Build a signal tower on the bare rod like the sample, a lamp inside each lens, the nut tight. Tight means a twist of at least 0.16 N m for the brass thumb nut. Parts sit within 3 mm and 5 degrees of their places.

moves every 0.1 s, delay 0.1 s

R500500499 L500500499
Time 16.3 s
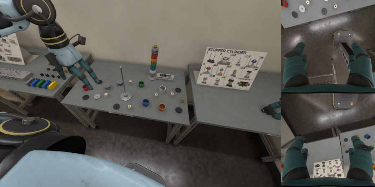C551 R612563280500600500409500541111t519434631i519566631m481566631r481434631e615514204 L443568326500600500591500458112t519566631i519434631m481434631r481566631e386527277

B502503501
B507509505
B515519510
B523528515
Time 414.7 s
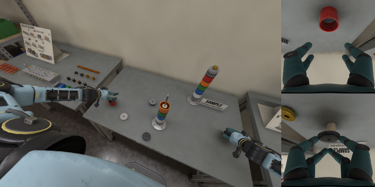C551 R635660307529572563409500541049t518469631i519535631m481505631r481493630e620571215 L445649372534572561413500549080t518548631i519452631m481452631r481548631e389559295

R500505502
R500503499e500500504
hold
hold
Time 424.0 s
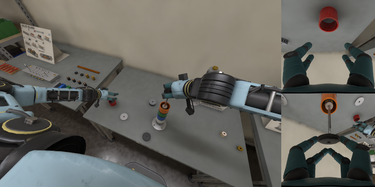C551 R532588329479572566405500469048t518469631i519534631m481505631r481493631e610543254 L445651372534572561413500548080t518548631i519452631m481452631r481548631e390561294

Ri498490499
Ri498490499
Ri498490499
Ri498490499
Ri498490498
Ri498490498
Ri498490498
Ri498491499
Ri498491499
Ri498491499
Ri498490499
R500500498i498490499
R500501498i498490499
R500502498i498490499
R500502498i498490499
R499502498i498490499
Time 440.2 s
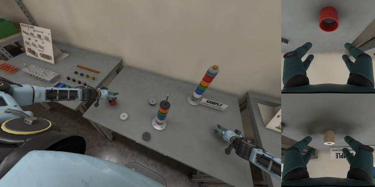C551 R635668308534572561413500549080t518452632i519548631m481548631r481452631e618574221 L445648372534572561413500549080t518548631i519452631m481452631r481548631e389559295

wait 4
R499499500
hold
hold
hold
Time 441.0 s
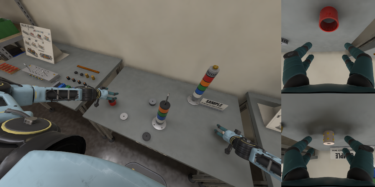C551 R635668309534572560413500549080t518452632i519548631m481548631r481452631e618574221 L445648372534572561413500549080t518548631i519452631m481452631r481548631e389559295

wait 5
Rt500503500i500495501m500496500r500504500
Rt500504500i500494501
Ri500495500r500504500
Rt500504500i500496500m500496500r500504500
Rt500504500i500496500m500496500r500504500
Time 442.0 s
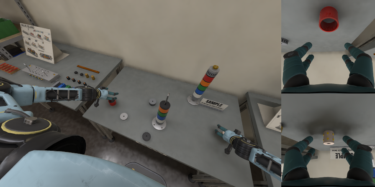C551 R635668309534572560413500549071t518455631i519543631m481544631r481456631e618574221 L445648372534572561413500549080t518548631i519452631m481452631r481548631e389559295

Rt500504500i500496500m500496500r500504500
Rt500504500i500496500m500496500r500505500
Rt500504500i500496500m500496500r500505500
Rt500504500i500495500m500496500r500505500
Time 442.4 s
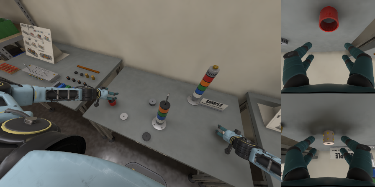C551 R635668309534572560413500549062t518460631i519539631m481540631r481461631e618574221 L445648372534572561413500549080t518548631i519452631m481452631r481548631e389559295

Rt500505500i500495500m500495500r500505500
Rt500505500i500495500m500495500r500505500
Rt500505500i500495500m500495500r500505500
Rt500505500i500495500m500495500r500505500
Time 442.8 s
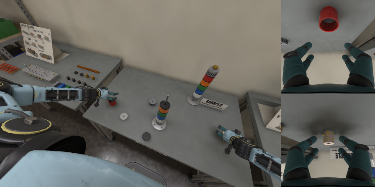C551 R635668309534572560413500549051t518466632i519534632m481535631r481466631e618574221 L445648372534572561413500549080t518548631i519452631m481452631r481548631e389559295

Rt500505500i500495500m500495500r500505500
Rt500506500i500494500m500495500r500505500
Rt500506500i500494500m500494500r500506500
Rt500506500i500494500m500494500r500506500
